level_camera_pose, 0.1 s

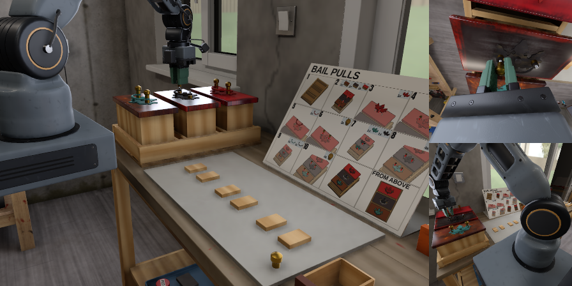R -111 180 1162, 0 100 0, 76 0 -65, 17. Base. Camera 376, 0 32 95, 100 0 0
R472545541500600500576500435017 B500500500

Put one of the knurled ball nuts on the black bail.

R472546541500600500569500428000
